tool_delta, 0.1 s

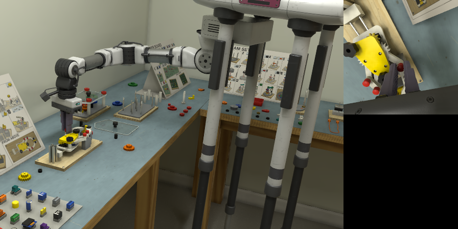R -338 578 1380, 0 100 -1, -83 0 56, 13. Base. Camera 661, 3 34 94, 100 -9 0

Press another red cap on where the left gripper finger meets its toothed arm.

R500500508500500500487 B500500500
